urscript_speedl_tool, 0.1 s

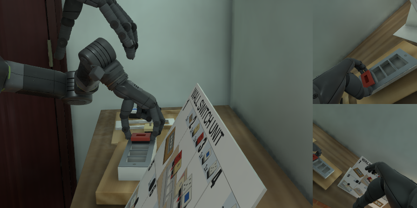R -105 89 681, 0 100 0, 100 0 5, 96, tips 15 -12 123, 21 106 124, 4 106 125, -13 107 122, -28 104 102. L -47 337 969, -1 100 -2, -100 -1 8, 45, tips 15 -16 125, 24 -76 126, 6 -76 125, -10 -42 56, -22 -41 51. Base. Camera 422, -1 26 97, 100 3 0

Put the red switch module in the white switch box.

speedl(in_tool([0.000, 0.000, 0.000, 0.00, 0.00, 0.00]), a=5) # right
rq_move(0) # right
set_thumb([0.000, 0.000, 0.000]) # right
set_index([0.000, 0.000, 0.000]) # right
set_middle([0.000, 0.000, 0.000]) # right
set_ring([0.000, 0.000, 0.000]) # right
set_little([0.000, 0.000, 0.000]) # right
speedl(in_tool([0.003, 0.019, -0.058, 0.00, 0.00, 0.00]), a=5) # left
rq_move(127) # left
set_thumb([-0.001, 0.012, 0.001]) # left
set_index([0.000, 0.000, 0.000]) # left
set_middle([0.000, 0.000, 0.000]) # left
set_ring([0.000, 0.000, 0.000]) # left
set_little([0.000, 0.000, 0.000]) # left
set_base([0.000, 0.000, 0.00])
